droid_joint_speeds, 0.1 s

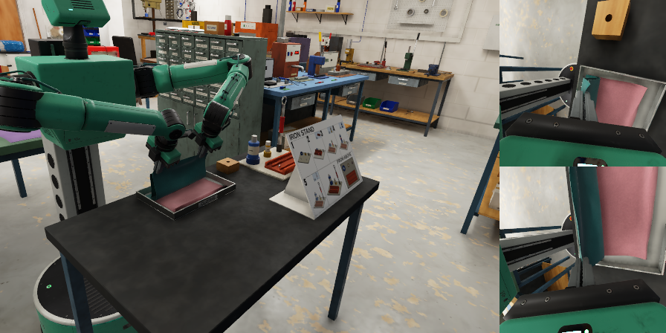R joints 99 13 -106 99 -53 75 162, 421 53 943, -49 9 -87, 87 9 -48, 2. L joints 108 48 -117 115 118 -92 149, 419 250 946, -49 11 -87, 87 1 -49, 2. Torso joints 603. Base. Camera 1272 -530 1404, -57 72 -40, 77 64 6

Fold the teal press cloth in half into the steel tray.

[-0.19, -0.08, -0.09, -0.43, 0.05, 0.12, -0.16, 0.99, -0.22, -0.19, -0.03, -0.40, -0.06, 0.00, -0.21, 0.98, 0.001, 0.000, 0.000, 0.00]
